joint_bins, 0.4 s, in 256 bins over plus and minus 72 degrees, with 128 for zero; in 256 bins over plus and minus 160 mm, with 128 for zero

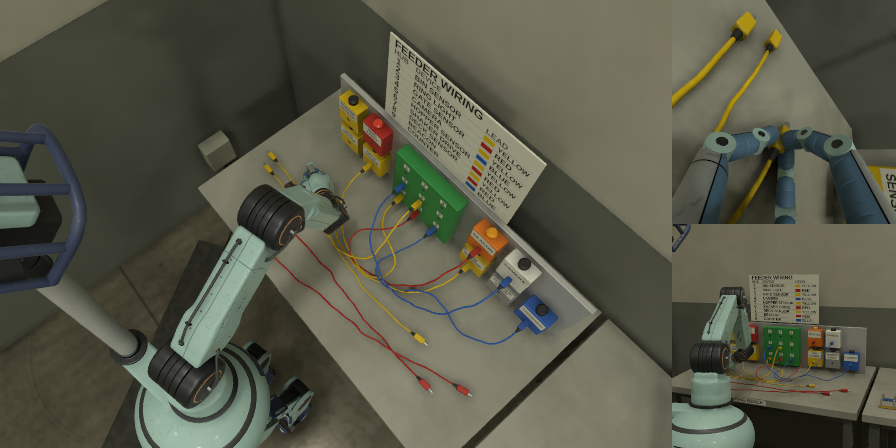R joints -3 47 103 -70 -49 85, 587 206 22, 46 73 -50, 87 -25 43, 6, tips 0 -14 145, 5 3 141, -11 9 145. Torso joints 280. Base. Camera 96 -373 1343, 28 28 -92, 63 -78 -5

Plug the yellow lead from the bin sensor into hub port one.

128 120 130 122 130 137 0 128 128 128 128 128 128 128 128 128 128 128 128 128
